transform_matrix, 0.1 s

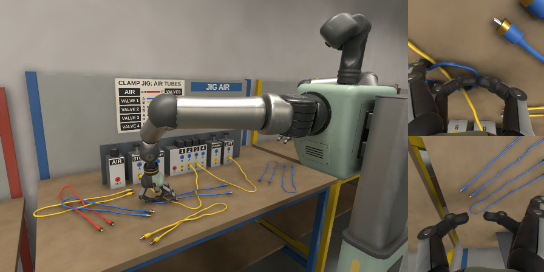R 476 -364 186, 9 0 -100, 0 100 0, 24, tips 0 -22 129, 23 100 132, 0 20 130, -23 99 132. L 527 467 2, 12 -12 -99, 25 97 -8, 0, tips 0 11 129, 23 -90 138, 0 -6 131, -23 -89 139. Base. Camera -337 809 527, 80 -54 -25, -55 -83 4
right matrix: -0.996 -0.003 0.090 0.476 -0.003 1.000 -0.003 -0.364 -0.090 -0.003 -0.996 0.186; gripper: 0.024; thumb: 0.000 -0.022 0.129; index: 0.023 0.100 0.132; middle: 0.000 0.020 0.130; ring: -0.023 0.099 0.132
left matrix: -0.962 0.247 0.119 0.527 0.233 0.965 -0.117 0.467 -0.144 -0.085 -0.986 0.002; gripper: 0.000; thumb: 0.000 0.011 0.129; index: 0.023 -0.090 0.138; middle: 0.000 -0.006 0.131; ring: -0.023 -0.089 0.139
base: 0.000 0.000 0.000

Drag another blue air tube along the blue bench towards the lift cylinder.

right matrix: -0.996 -0.003 0.089 0.476 -0.003 1.000 -0.003 -0.364 -0.089 -0.003 -0.996 0.186; index: 0.023 0.103 0.128; middle: 0.000 0.020 0.131; ring: -0.023 0.103 0.128
left matrix: -0.962 0.246 0.118 0.526 0.234 0.966 -0.106 0.468 -0.140 -0.074 -0.987 0.002; thumb: 0.000 -0.008 0.114; index: 0.023 -0.084 0.142; middle: 0.000 0.023 0.105; ring: -0.023 -0.083 0.142
